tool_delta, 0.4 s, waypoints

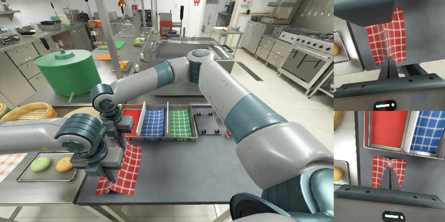R -191 488 322, 0 100 0, 100 0 -2, 2. L -194 488 190, 0 100 1, 100 0 -2, 2. Base. Camera 546, 0 66 75, 100 0 0

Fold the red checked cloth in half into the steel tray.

R500501444500500500498 L500499444500499500498 B500500500
